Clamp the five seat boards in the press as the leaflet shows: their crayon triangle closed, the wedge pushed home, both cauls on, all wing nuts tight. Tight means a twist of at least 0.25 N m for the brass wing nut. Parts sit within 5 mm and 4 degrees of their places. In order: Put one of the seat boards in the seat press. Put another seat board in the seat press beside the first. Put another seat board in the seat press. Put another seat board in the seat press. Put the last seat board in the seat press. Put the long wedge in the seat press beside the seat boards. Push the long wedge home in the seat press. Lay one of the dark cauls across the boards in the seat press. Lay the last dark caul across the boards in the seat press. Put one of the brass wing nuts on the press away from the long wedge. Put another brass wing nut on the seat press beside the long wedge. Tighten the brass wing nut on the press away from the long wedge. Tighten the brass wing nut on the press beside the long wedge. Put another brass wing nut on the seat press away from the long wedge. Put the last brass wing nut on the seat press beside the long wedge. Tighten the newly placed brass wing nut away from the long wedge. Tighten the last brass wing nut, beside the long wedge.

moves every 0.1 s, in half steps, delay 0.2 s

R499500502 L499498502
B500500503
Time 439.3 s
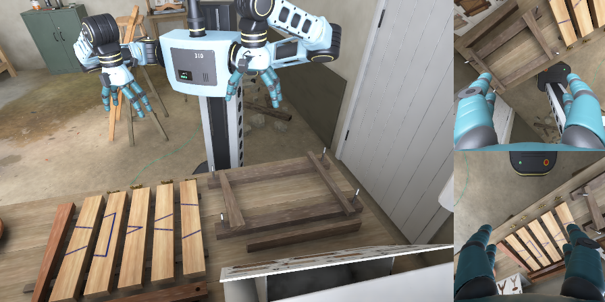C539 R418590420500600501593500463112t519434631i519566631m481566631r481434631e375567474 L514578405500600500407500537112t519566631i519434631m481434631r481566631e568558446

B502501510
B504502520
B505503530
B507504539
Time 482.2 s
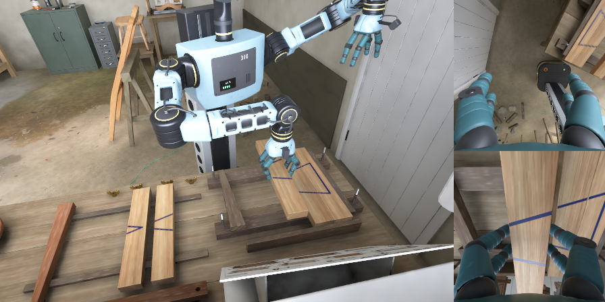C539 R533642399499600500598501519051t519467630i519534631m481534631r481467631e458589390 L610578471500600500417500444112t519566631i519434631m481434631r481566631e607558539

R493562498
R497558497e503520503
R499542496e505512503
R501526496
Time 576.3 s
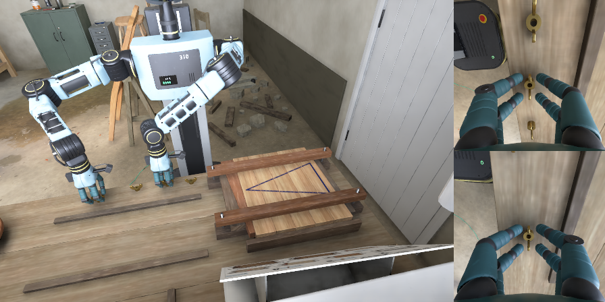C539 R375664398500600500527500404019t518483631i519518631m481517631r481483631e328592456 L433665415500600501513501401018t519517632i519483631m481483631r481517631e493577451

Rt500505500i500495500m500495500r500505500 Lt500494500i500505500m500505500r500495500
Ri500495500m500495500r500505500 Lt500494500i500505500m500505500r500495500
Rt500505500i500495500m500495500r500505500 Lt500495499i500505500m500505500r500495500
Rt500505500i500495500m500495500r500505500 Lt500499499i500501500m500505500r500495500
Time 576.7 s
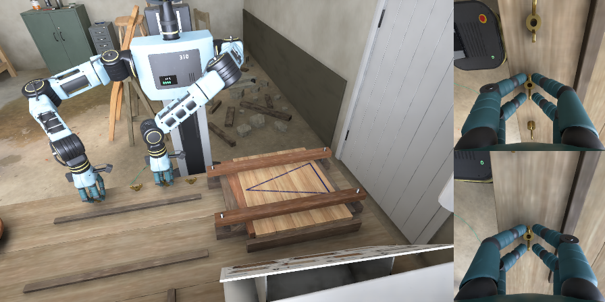C539 R375664398500600500527500404006t518489631i519511631m481511631r481489631e328592456 L433665415500600501513501401004t519509632i519489631m481489631r481511631e493577451

Rt500504498i500492497m500492497r500508497 Lt500493497i500509496m500508497r500492497
Rt500514492i500476486m500477486r500523486 Lt500483490i500525485m500523486r500477486
R501488502t500523484i500464472m500465473r500535473 L501490502t500474483i500537473m500535473r500465473
R502470501t500526483i500462469m500462469r500538469 L501472502t500472481i500539469m500538469r500462469
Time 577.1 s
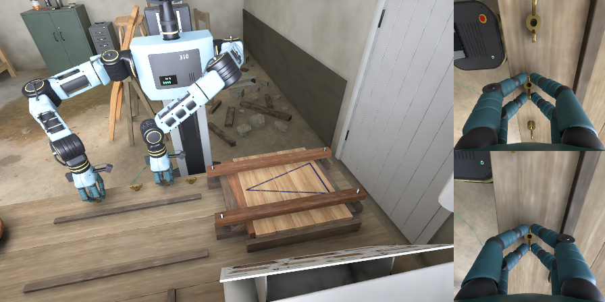C539 R375664398500600500527500404000t518492632i519509632m481508632r481492632e328592456 L433665415500600501513501401001t519507631i519490632m481492632r481508632e493577451

R503438503500498500500t500525484m500463470r500537470e495480503 L501440504m500537470r500463471
R503406503501494502500t500524484e496474501 L504404507t500474483r500464471
R523396510501472502500e499474496 L519380508500492500500
R558414524501432502500e511482480 L541372506499482498500
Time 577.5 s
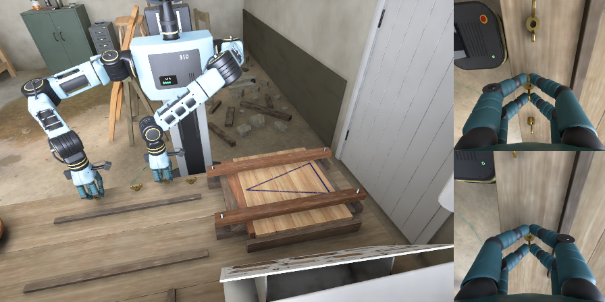C539 R375660398501600500527500404000t518494630i519507631m481507631r481494631e328590456 L433661415500600501513501401000t519505630i519492631m481493631r481506630e494574451

R590442536500400500500e524496467 L579390502500462500500
R604462543502382499500e532504458 L617424498500442500500
R607472544502378499500e536502455 L647452494502428499500
R602474543502378499500 L660468495502422499500
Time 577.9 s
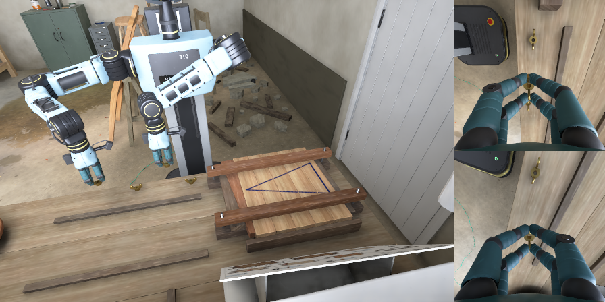C539 R383644401500600500557500418000t518494630i519507631m481507631r481494631e329587454 L440640416500600499523499403000t519505630i519492631m481493631r481506630e503561453

R601474539500378500500 L662474497502420499500
R604472533500378500500 L661476499502418499500
R607472530500378500500 L660480501502418499500
R609472527502378499500 L662484503502418499500
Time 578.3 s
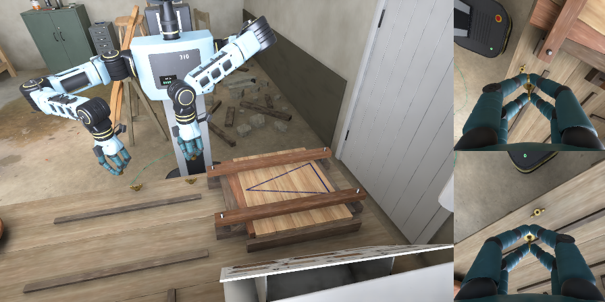C539 R401639408500600500598500480000t518494629i519507631m481507631r481494631e335587446 L466633414499600499563500423000t519505630i519492631m481493631r481506630e523553461

R609472523502378499500 L661486507502418499500e585504564
R612470518500378500500 L661486514501418498500e588524568
R615470513500378500500e601484451 L659488522501418498500e587536572
R618470508499378498500 L659490531501416498500e584548577
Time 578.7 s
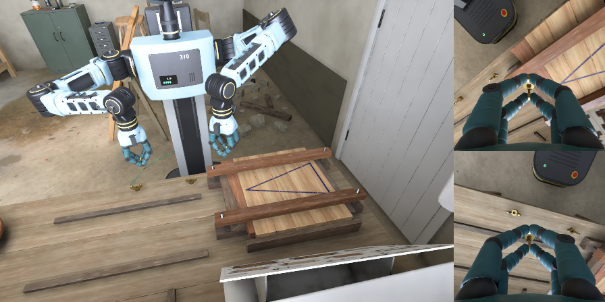C539 R420635412499600501585500553000t518494629i519507631m481507631r481494631e349588436 L495630414499600499593501463000t519505630i519492631m481493631r481506630e540551472

R621472505499378498500 L656490535501418498500e573546580
R625472504499380498500 L654490536501418498500e562548579
R627470502499380498500 L653490538501418498500
R629470501499378498500 L654490544501418498500
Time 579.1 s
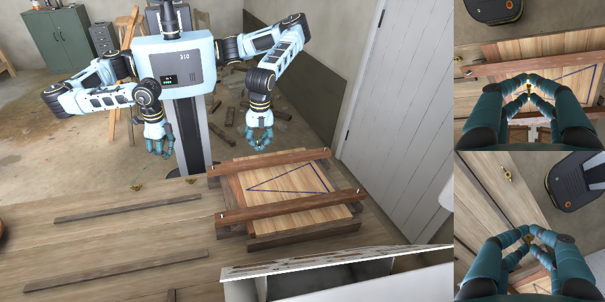C539 R442630413499600501525500597000t518494629i519507631m481507631r481494631e368585428 L523627418499600499599501512000t519505630i519492631m481493631r481506630e556559487

R624470500499382498500t500523486 L656486544501418498500
R615472499499388496500 L656482544502418499500t500475484m500537469r500464470
R593476498497404497500 L650478543502422499500
R565484497497428497500 L638478544501426498500
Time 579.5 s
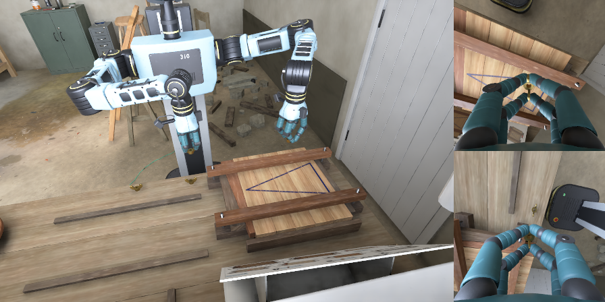C539 R465625413498600501453498588000t518494629i519507631m481507631r481494631e391581426 L550625425499600499581501558000t519505630i519492631m481493631r481506630e564565501

R537490499497456497500 L616482540501436498500
L588488528501452498500
R502498499499492498500 L556494516501470498500
R498500501499498498500 L527496507
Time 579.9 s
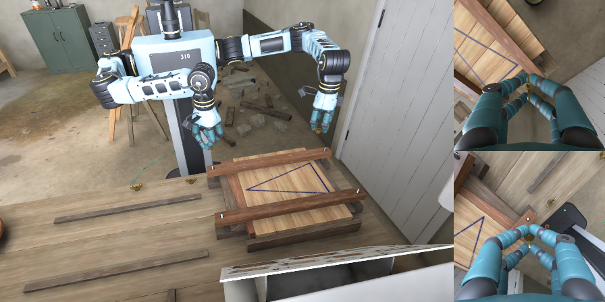C539 R480621413499600500417499555000t518494630i519507631m481507631r481494631e405579429 L576622432499600499548501588000t519505630i519492631m481493631r481506630e567569509

hold
hold
L499498502499498498500
hold
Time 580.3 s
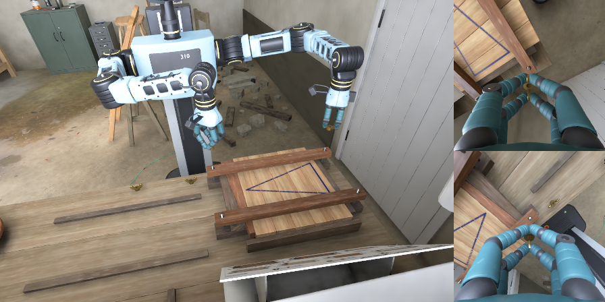C539 R481621413500600500415500552000t518494630i519507631m481507631r481494631e406579429 L583621434499600500536501593000t519505630i519492631m481493631r481506630e567570509

hold
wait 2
R496498501
R494498502 L494496502
R494498502
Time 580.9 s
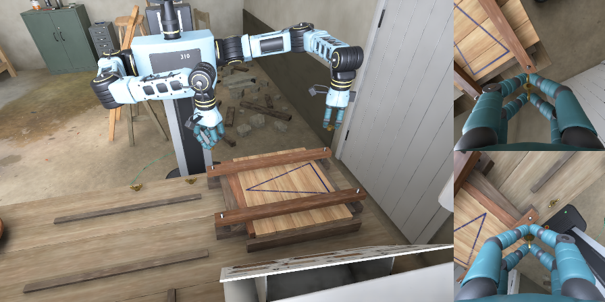C539 R481621413500600500415500553000t518494630i519507631m481507631r481494631e406579429 L583621434500600500535500594000t519505630i519492631m481493631r481506630e567570509

hold
L496498501
hold
Rm500463469 Lt500476485
R496500501
R496506499503500497500 L497506503499500496500
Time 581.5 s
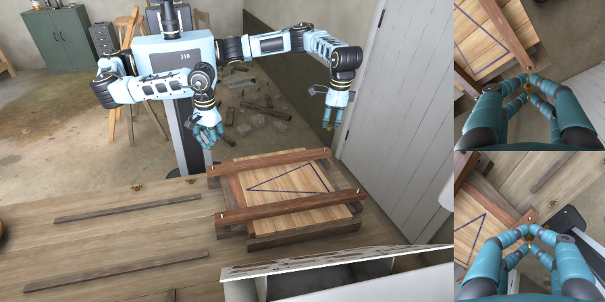C539 R480621413500600500415500553000t518494630i519507631m481507631r481494631e405579429 L583621434500600500535500594000t519505630i519492631m481493631r481506630e567570509

R493516498509500496500 L495516503497502488500
R492532494518500489500 L492532502492502479500
R489548490526502483500 L488544503488504470500
R486558487532502479500e472548495 L487554505486504464500
R484562488534500479500e472550497 L483558507484504463500e507534533
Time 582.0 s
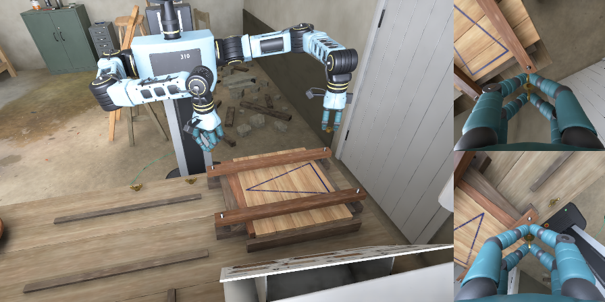C539 R480624412502600505415500553000t518494630i519507631m481507631r481494631e404581428 L582624434506600498536500593000t519505630i519492631m481493631r481506630e567571511

R485558491530500480500e479544499 L485556506486504469500e502534522
R490554494523500486500 L487552505490502478500e505532517
R495542497 L493542504493502487500e501518504
R498532499 L495534503497500495500
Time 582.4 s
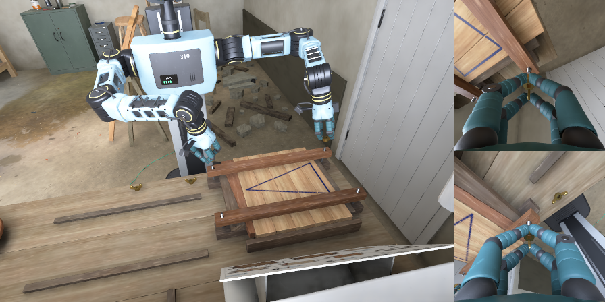C539 R478636410516595526415500553000t518494630i519507631m481507631r481494631e398591428 L581636434529595488538500592000t519505630i519492631m481493631r481506630e568578517

R499522502499500498500 L498522501i500539469m500538468
R499516504t500522487r500537470 L500514500
R500510506 L503508497
R502510508 L506506498
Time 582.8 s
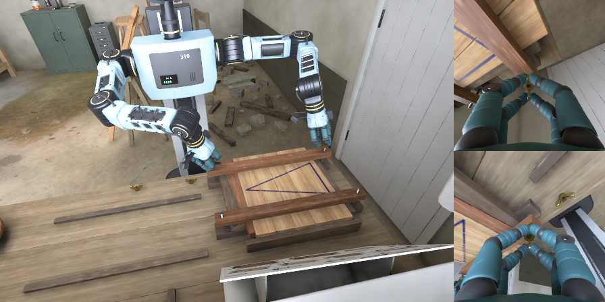C539 R478641410518594530415499553000t518494629i519507631m481507630r481494630e398594428 L580641434533594486538500592000t519505630i519492631m481493631r481506630e568579518

R504510509 L508506498
R504510509 L508506498
R505510511499500502500 L508506498501500504500
R505510513495500503500 L506500498502500506500
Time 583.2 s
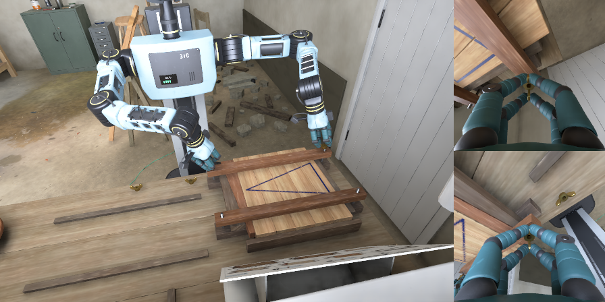C539 R478641410519594529415500553000t518494630i519507631m481507630r481494630e398594428 L581642434533593486538501592000t519505630i519492631m481493631r481506630e568579517

R504502509487500507500 L506498498505500513500
R505502511482500511500 L508498498509498518500
R505502511477500516500t500524484m500463470 L508500498510498524500t500474482i500538470m500537470r500464471
R505504511475500517500 L508500498511496526500
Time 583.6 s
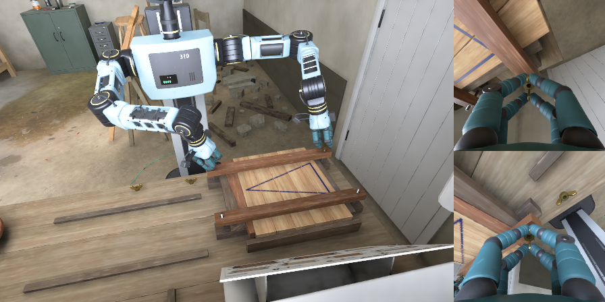C539 R478642412517595526415500553000t518494630i519507630m481507630r481494630e399594428 L581642434529595488538500592000t519505630i519492631m481493631r481506630e568578516

R504504509474500517500 L506502498512496528500
R504502507473500515500 L504500499510496529500
R502502506479500514500 L502498499509498525500
R501500504484500510500 L500498500507500519500
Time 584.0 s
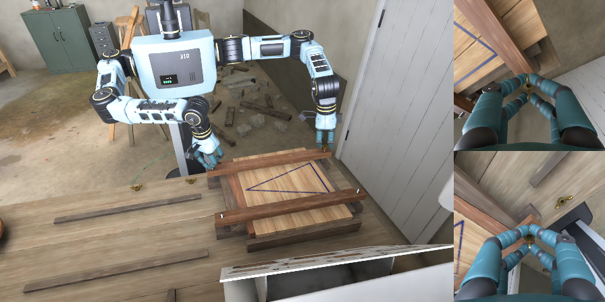C539 R479642413507599511415500553000t518494629i519507630m481507630r481494630e401591428 L582643433513599495536500593000t519505630i519492631m481493631r481506630e568577512

R499498502489500507500
hold
hold
hold
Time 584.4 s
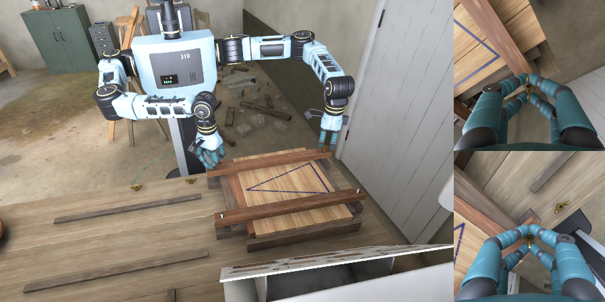C539 R480642413499600500415499553000t518494629i519507630m481507630r481494630e404589429 L583643433500600500536500593000t519505630i519492631m481493631r481506630e567577508

hold
R496502501t500514493i500477486m500477486r500523486 L496496501t500485491i500524486m500523486r500478486
R496504501t500501499i500498499m500498499r500502499 L494496502t500499499i500502499m500502499r500498499
Rt500498500i500502500m500502500r500498500 Lt500502500i500498500m500498500r500502500
R496504501500506500500t500496500i500504500m500504500r500496500 L494498502500506500500t500503500i500496500m500496500r500504500
R496504501500546500500 L494498502500546500500t500504500i500496500m500496500r500504500
